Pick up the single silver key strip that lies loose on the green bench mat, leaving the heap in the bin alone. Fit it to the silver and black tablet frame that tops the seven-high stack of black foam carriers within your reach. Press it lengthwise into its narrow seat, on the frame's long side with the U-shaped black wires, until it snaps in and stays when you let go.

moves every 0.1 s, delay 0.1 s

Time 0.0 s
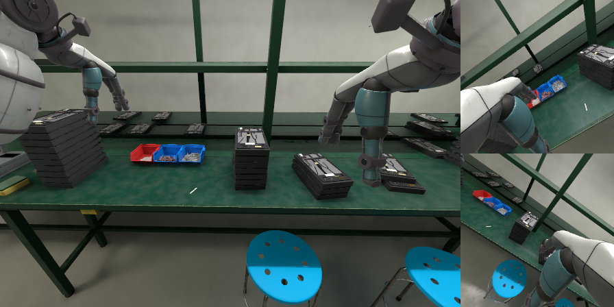C528 R553538323501600500503500600120t521487652i530630654m506630655e647546281 L416534378501600499498499400119t521514652i530370654m506370654e373568298

hold
Li499500500m500502500
Li497500500m500524498
Li494500500m500554482
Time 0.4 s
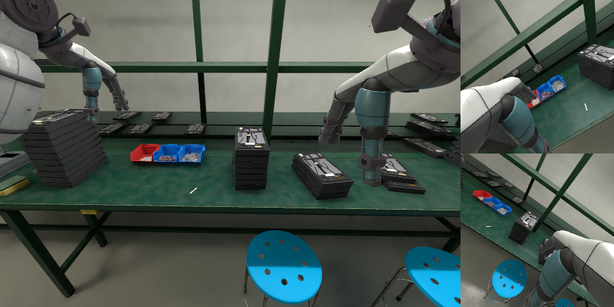C528 R553538323501600500503500600120t521487652i530630654m506630655e647546281 L416534378501600499498499400119t521514652i529370654m506371654e373568298

Li493500499m502568454
Lm503550448
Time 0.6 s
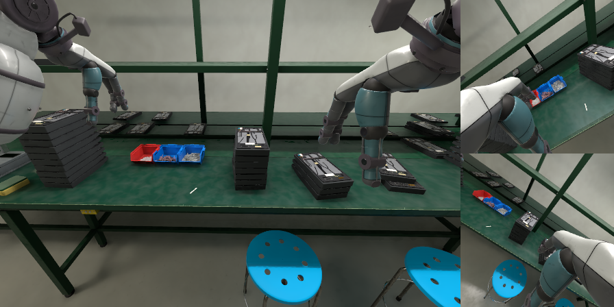C528 R553538323501600500503500600120t521487652i530630654m506630655e647546281 L416534378501600499498499400103t521514652i526371653m505409646e373568298

Lm502523461
hold
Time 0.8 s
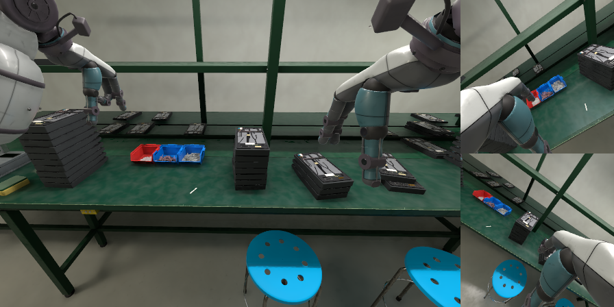C528 R553538323501600500503500600120t521487652i530630654m506630655e647546281 L416534378501600499498499400087t521514652i523373654m507440614e373568298

Lm500502492
Li499501500m500500494
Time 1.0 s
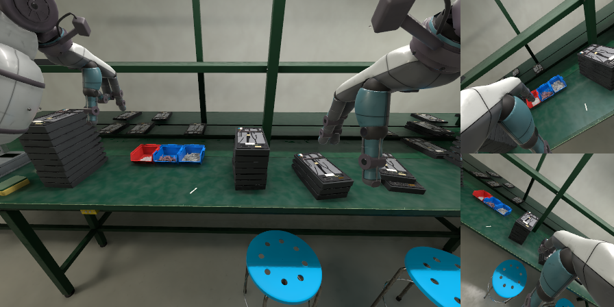C528 R553538323501600500503500600120t521487652i530630654m506630655e647546281 L416534378501600499498499400083t521514652i522375654m508446598e373568298

L503504501500498499500t500497501i499504500e497499498
L508511504500495499500t500493501i499507500e493498495
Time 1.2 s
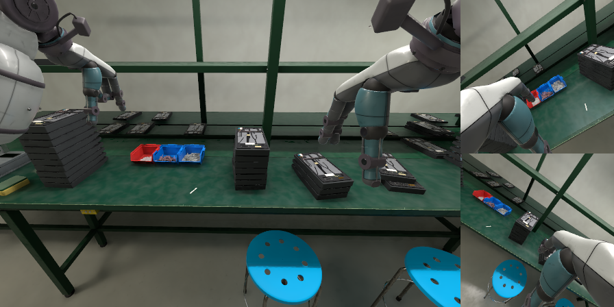C528 R553538323501600500503500600120t521487652i530630654m506630655e647546281 L416534379501600499498499400082t521514652i522377655m508446594e373568298

L515520507500491498500t500490501i500507499e490497492
L522529510500487496500t500489501i500507499e486493489
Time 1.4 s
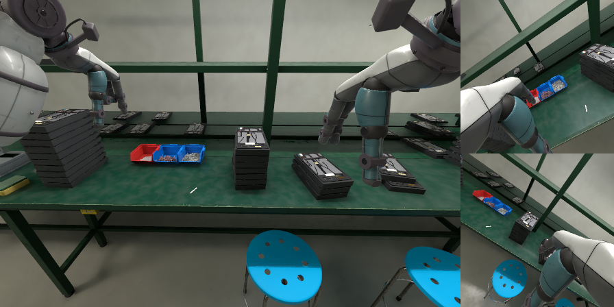C528 R553537323501600500503500600120t521487652i530630654m506630655e647546281 L418537380502600499503499400075t522509653i521382656m508445593e371568297

L526534511500484495500t500490500i500507499e485490489
L526536511501484494500t500490500i500508500e488490491
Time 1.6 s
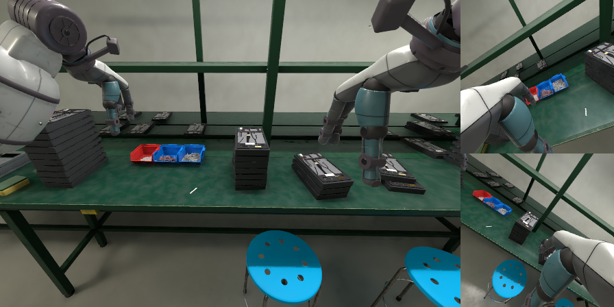C528 R553538323501600500503500600120t521487652i530630654m506630655e647546281 L424544382505600499514498401066t522502653i521387655m508445593e369566295

L525537511502484494500t500489500i500510497e496499496
L524538510502484494500t500490499i501511491e506511503
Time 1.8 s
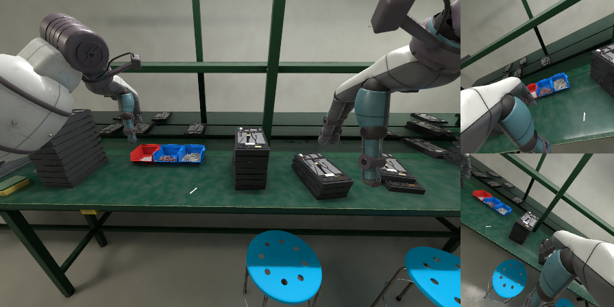C528 R553538323501600500503500600120t521487652i530630654m506630655e647546281 L429552385508600500526498404057t522496653i521392655m508445593e366564293

L525539510502484495500t500490494i502511486e513520507
L524538510502483495500t501489487i503509484e516522508
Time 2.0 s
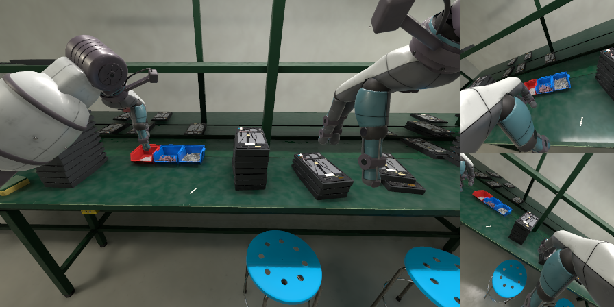C528 R553538323501600500503500600120t521487652i530630654m506630655e647546281 L433558386511599502535498406049t522491653i522399651m508445593e367566293

L523538509502483495500t502490483i502509489
L522539508502484496500t502493486i502509494
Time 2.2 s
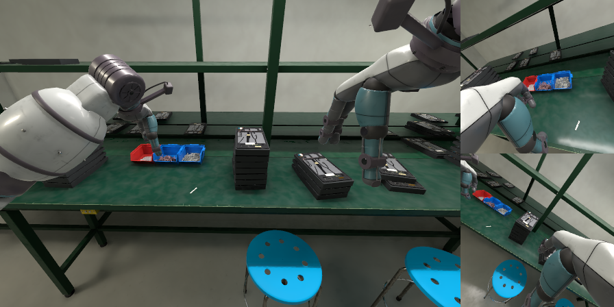C528 R553538323501600500503500600120t521487652i530630654m506630655e647546281 L440568389516599506550497413035t522482645i524407638m508445593e371570295

L521540508503484496500t501493491i501510498
L520541508503484496500t500492496i501510500
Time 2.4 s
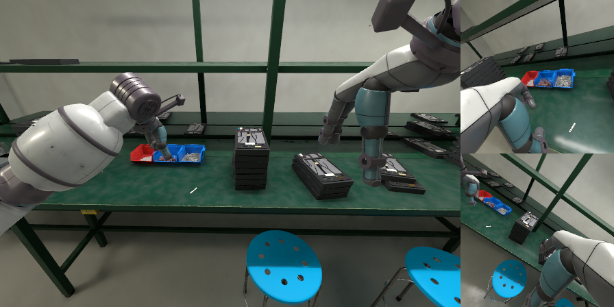C528 R553538323501600500503500600120t521487652i530630654m506630655e647546281 L444575391517598508558497418029t524478637i525411635m508445593e375576297

L520541508503484497500t500490498i501505500e520523505
L520541507503483497500t500492500i500504501e520522504
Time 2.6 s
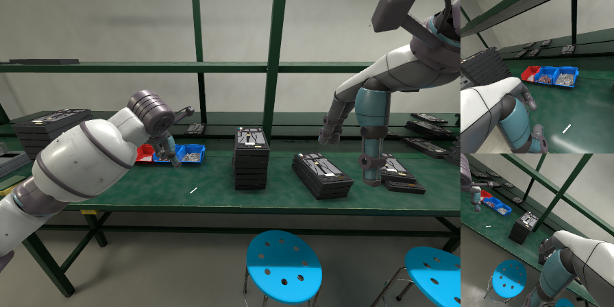C528 R553538323501600500503500600120t521487652i530630654m506630655e647546281 L449586393519597514569496428020t524472633i526419635m508445593e379582298

L518542506504483497500t500493500i500502500e521524503
L517543506504484497500t500499501i500501500e522526501
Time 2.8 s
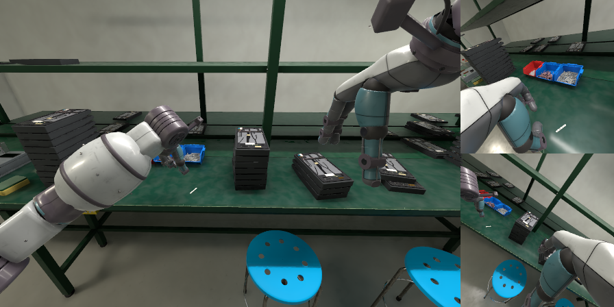C528 R553538323501600500503500600120t521487652i530630654m506630655e647546281 L453595395520596518578496438014t524467633i526420636m508445593e384587299

L515539505504485497500t501498498i501507497m500500498e521524501
L512534504503487498500t500502500i500501500m501500500e518520500
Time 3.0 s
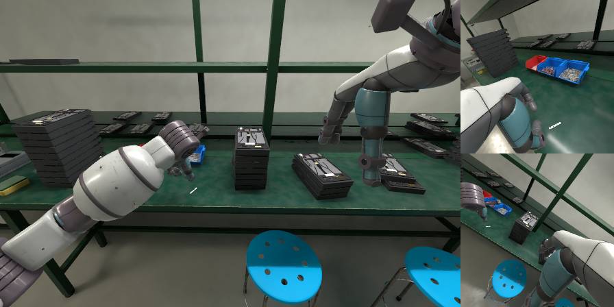C528 R553538323501600500503500600120t521487652i530630654m506630655e647546281 L456602396520596522583496445011t524465633i526421636m508446593e388592299

L509526502502490499500t500498500m500500501e515515500
L506518502502493499500t500497500i500501500m500500501e511510499
